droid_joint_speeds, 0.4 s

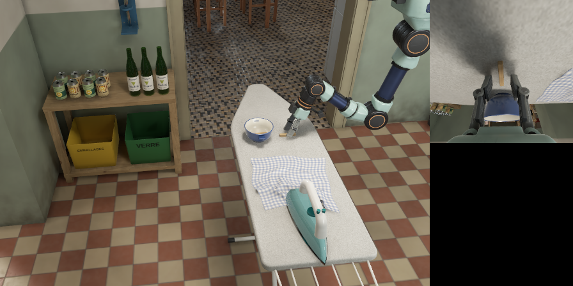R joints 12 5 121 3 -104 -5, 415 -78 909, 37 -3 -93, 11 99 1, 37. Torso joints 604. Base. Camera 1014 1285 1985, -15 -77 -62, -98 21 -2

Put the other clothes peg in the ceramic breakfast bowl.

[0.00, -0.02, -0.02, 0.00, 0.05, 0.00, 0.62, 0.000, 0.000, 0.000, 0.000]
